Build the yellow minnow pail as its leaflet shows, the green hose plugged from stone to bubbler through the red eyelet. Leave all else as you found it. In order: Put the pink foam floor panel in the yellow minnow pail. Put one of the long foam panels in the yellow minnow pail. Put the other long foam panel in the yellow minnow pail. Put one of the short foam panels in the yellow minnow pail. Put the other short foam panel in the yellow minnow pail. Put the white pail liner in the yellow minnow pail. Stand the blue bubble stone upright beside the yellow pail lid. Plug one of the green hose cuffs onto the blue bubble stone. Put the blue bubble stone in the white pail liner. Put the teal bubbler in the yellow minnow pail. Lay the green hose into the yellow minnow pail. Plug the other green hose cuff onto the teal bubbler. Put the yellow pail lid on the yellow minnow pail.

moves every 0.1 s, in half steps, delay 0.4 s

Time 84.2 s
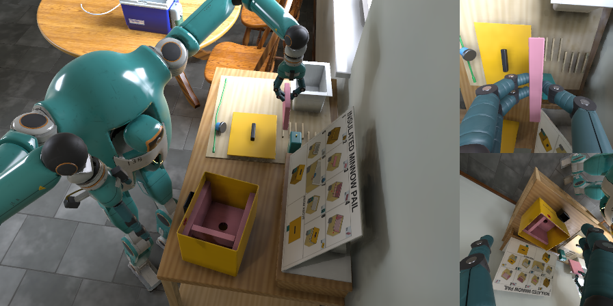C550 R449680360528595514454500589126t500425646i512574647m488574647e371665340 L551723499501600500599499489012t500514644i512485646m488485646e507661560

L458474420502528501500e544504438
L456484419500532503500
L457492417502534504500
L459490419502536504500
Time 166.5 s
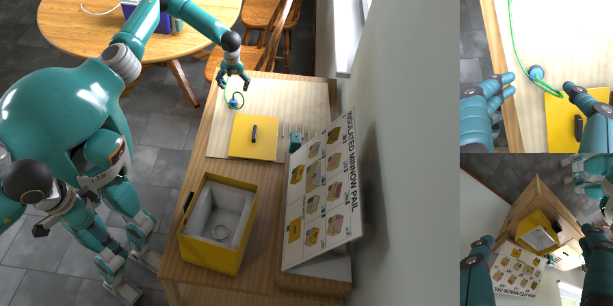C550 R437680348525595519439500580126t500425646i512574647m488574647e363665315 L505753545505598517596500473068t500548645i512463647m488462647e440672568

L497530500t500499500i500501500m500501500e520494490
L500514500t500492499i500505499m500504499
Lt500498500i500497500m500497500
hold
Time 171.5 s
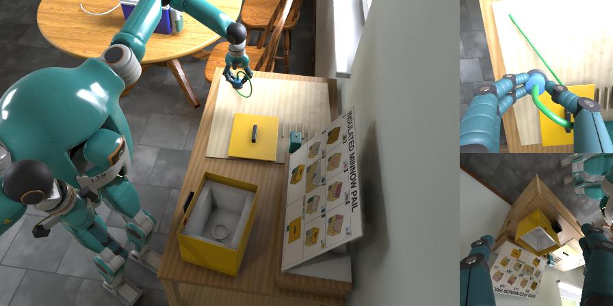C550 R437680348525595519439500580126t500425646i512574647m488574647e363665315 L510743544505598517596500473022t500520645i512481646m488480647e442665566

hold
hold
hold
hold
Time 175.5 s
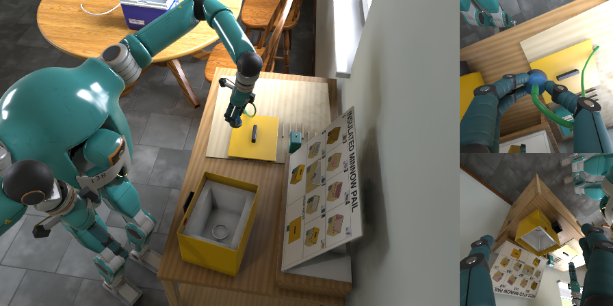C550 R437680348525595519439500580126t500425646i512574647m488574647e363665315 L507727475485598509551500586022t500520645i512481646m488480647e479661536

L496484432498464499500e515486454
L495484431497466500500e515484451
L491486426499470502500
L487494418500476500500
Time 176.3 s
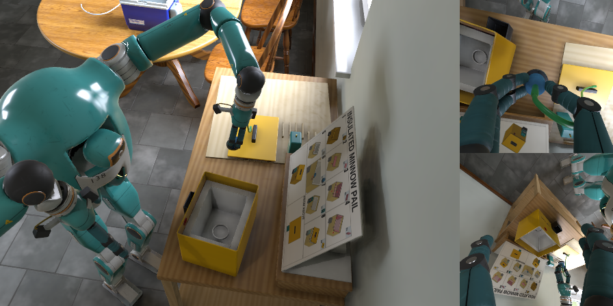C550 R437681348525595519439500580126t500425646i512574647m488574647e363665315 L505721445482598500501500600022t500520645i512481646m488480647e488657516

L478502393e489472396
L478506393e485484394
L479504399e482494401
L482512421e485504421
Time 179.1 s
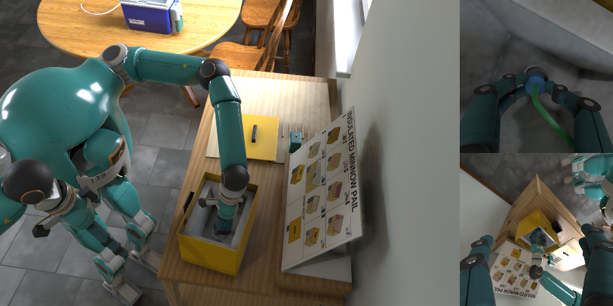C550 R437680348525595519439500580126t500425646i512574647m488574647e363665315 L495761395483598499493500600022t500520645i512482646m488480647e490672462

hold
hold
hold
hold
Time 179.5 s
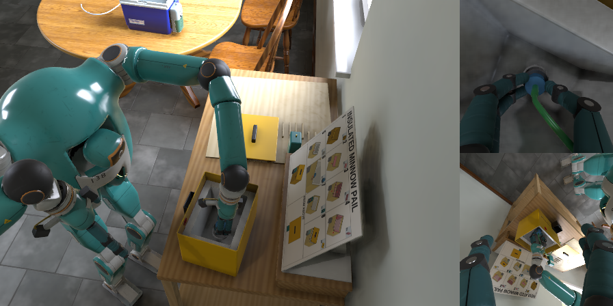C550 R437680348525595519439500580126t500425646i512574647m488574647e363665315 L495761395483599499493500600022t500520645i512482646m488480647e491672462

L500506497
L500512497
L500514500
L500512500
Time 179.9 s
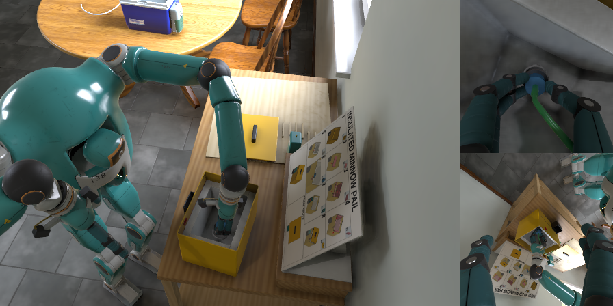C550 R437681348525595519439500580126t500425646i512574647m488574647e363665315 L495761395483599499493500600022t500520645i512482646m488480647e491672462

hold
hold
hold
L499502502
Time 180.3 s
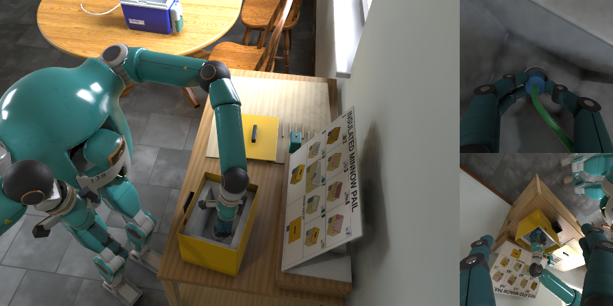C550 R437681348525595519439500580126t500425646i512574647m488574647e363665315 L495763395483598499492500600022t500520645i512482646m488480647e491673462

L499506502
L500508500
L500510500
L500510500
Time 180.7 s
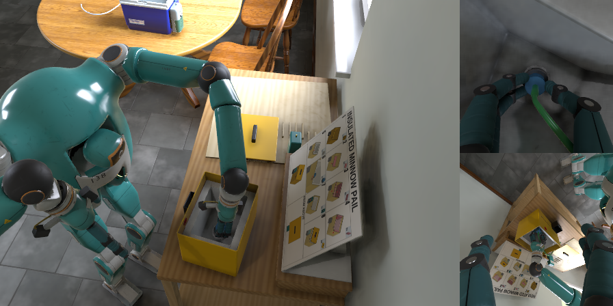C550 R437680348525595519439500580126t500425646i512574647m488574647e363665315 L495763395483599499492500600022t500520645i512482646m488480647e491674462

L500510500
L500508500
L500510500
L500498500
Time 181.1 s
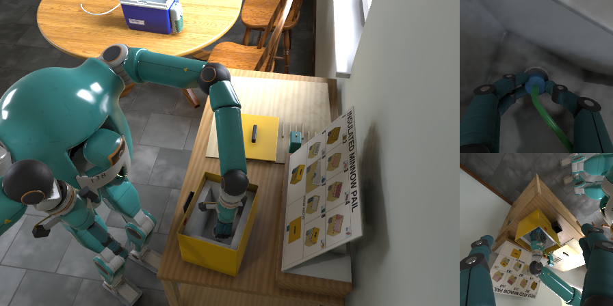C550 R437681348525595519439500580126t500425646i512574647m488574647e363665315 L495766395483598499492500600022t500520645i512482646m488480647e491675461

L500498500
hold
hold
hold
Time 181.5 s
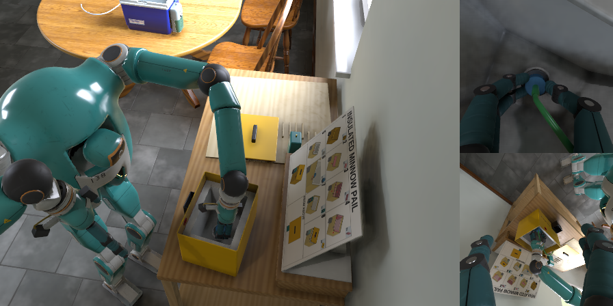C550 R437680348525595519439500580126t500425646i512574647m488574647e363665315 L495766395483599498492500600022t500520645i512482646m488480646e491676461

hold
Lt500488496m500510497
Lt500495498i500501499m500503499
Lt500505500i500493500m500494500
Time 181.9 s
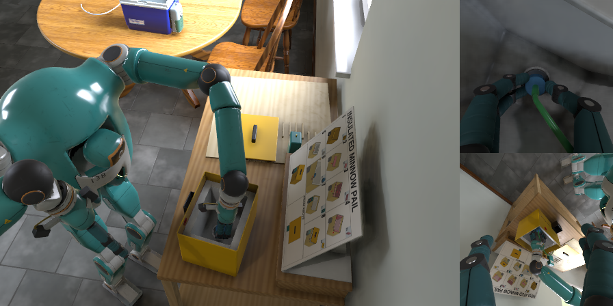C550 R437680348525595519439500580126t500425646i512574647m488574647e363665315 L495766395483599499492500600022t500520645i512482646m488480646e491675461

Lt500510500i500489500m500490500
Lt500511501i500488501m500490500
Li500492501
Lt500503500i500497500m500497500
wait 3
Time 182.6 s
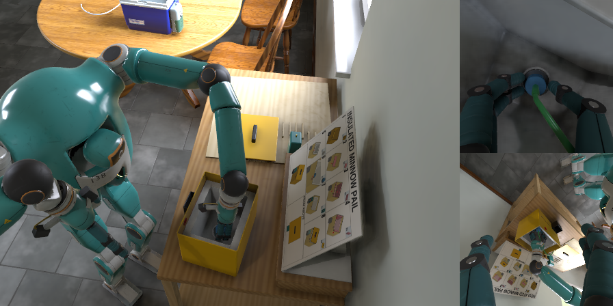C550 R437680348525595519439500580126t500425646i512574647m488574647e363665315 L495766395483599499492500600038t500528645i512473646m488473646e491675461

L500482500
L500462500
L500446500
L500436500
L501416498
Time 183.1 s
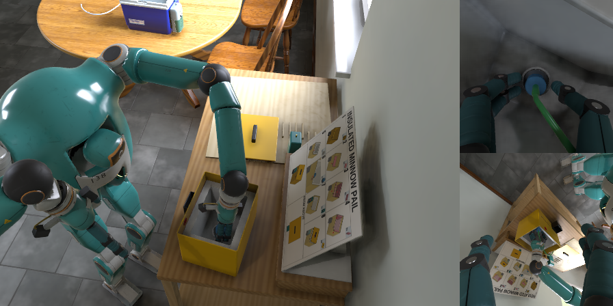C550 R437681348525595519439500580126t500425646i512574647m488574647e363665315 L495766395483598499493500600044t500531645i512470646m488470646e491675461

L500402500e487442510
L499392502
L497390500
L500398503502502501500
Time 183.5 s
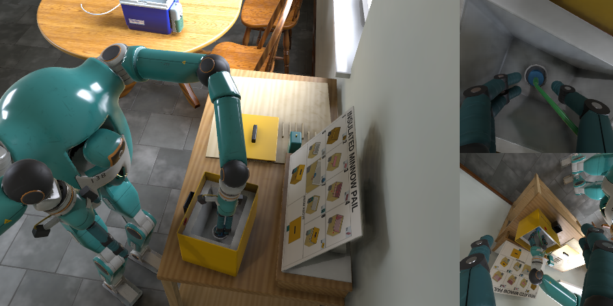C550 R437680348525595519439500580126t500425646i512574647m488574647e363665315 L495753395483599498492500600044t500531645i512470646m488470646e490669463

L504408505502506501500
L510432513500514500500
L513456520500522500500
L515480526500530500500
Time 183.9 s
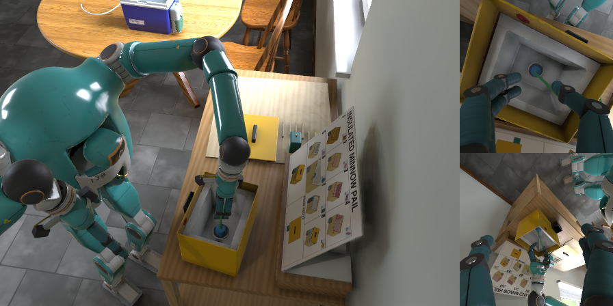C550 R437681348525595519439500580126t500425646i512574647m488574647e363665315 L495730395483599498493500600044t500531645i512470646m488470646e487657466

L518492529500536500500
L520496530500538500500
L520498530501538498500
L518498529503538500500
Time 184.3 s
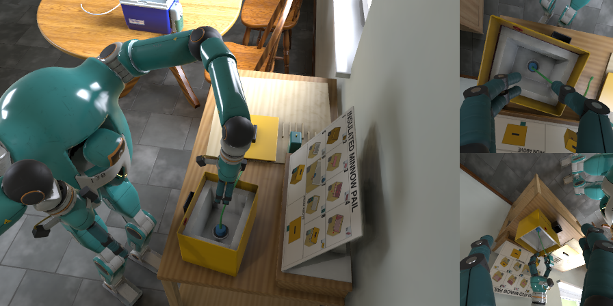C550 R437681348525595519439500580126t500425646i512574647m488574647e363665315 L497717398483599501505500600044t500531645i512470646m488470646e486651469

L517498530502538501500
L518498529500538500500
L520498530500538500500
L520498530500538500500
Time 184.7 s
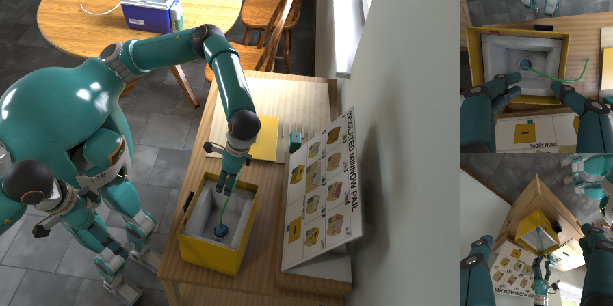C550 R437680348525595519439500580126t500425646i512574647m488574647e363665315 L501716405484599506533500594044t500531645i512470646m488470646e487651472

L519498532500538500500
L517498530500538500500
L517498530500536500500
L519498532500536500500
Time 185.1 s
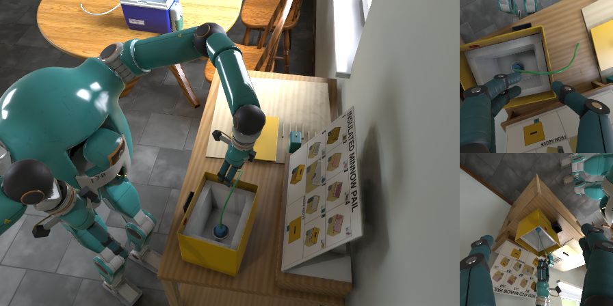C550 R437680348525595519439500580126t500425646i512574647m488574647e363665315 L505716411486598510558500581044t500531645i512470646m488470646e488652475

L520498530501538498500
L520500530501538498500
L521500531503538500500
L522500534502538501500
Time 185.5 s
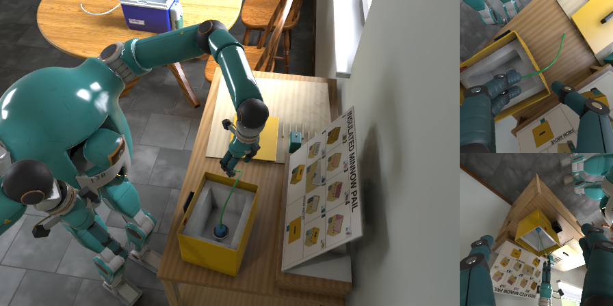C550 R437680348525595519439500580126t500425646i512574647m488574647e363665315 L509715418489599513579500562044t500531645i512470646m488470646e489653480

L523500533502538501500
L525500534503538500500
L525500534503536500500
L525500534501536498500
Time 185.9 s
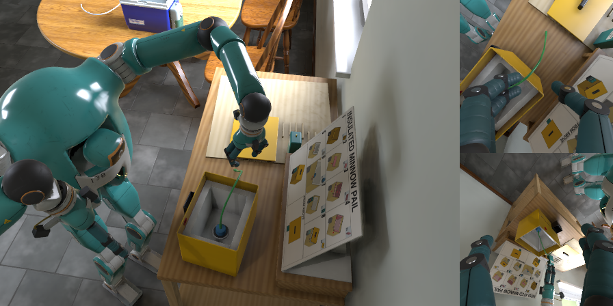C550 R437680348525595519439500580126t500425646i512574647m488574647e363665315 L514715425494598517593499537044t500531645i512470646m488470646e490653484

L523500533501538498500
L526500532503538500500
L527500533503538500500e497496523
L525502534503536500500
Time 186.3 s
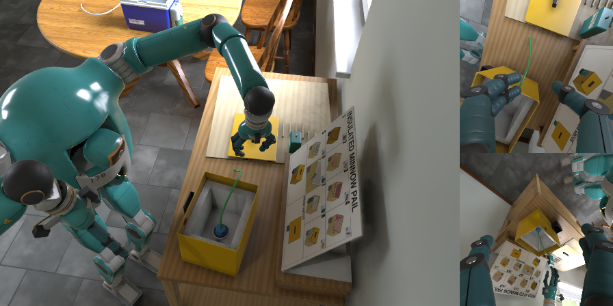C550 R437681348525595519439500580126t500425646i512574647m488574647e363665315 L519715432499598519600499510044t500531645i512470646m488470646e491654490

L525500534503538500500
L525502534503538500500
L525500534501538498500
L525500534501538498500
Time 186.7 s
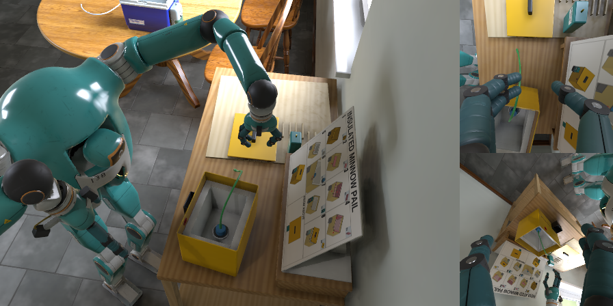C550 R437680348525595519439500580126t500425646i512574647m488574647e363665315 L525715440505598520598499481044t500531645i512470646m488470646e491654495

L525500534503536500500
L526502532503536500500
L526504532501538498500
L527510533502538497500
